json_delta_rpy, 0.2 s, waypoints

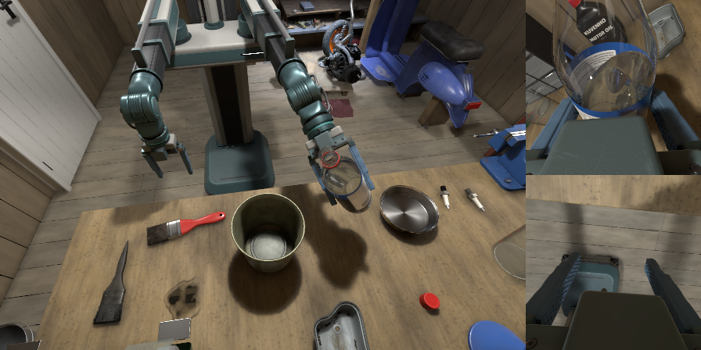R 670 -149 944, 0 0 -100, 0 -100 0, 80. L 899 285 1080, 87 26 -43, 1 -86 -51, 71. Camera 1150 79 1514, -60 5 -80, 13 99 -3

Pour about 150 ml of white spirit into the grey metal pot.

{"right": {"position": {"x": -0.1, "y": 0.0, "z": 0.0}, "rotation": {"roll": 0.0, "pitch": -0.1, "yaw": 0.0}}, "left": {"position": {"x": 20.6, "y": -2.2, "z": -0.3}, "rotation": {"roll": 9.2, "pitch": 3.0, "yaw": -1.8}, "grip": 0.76}}
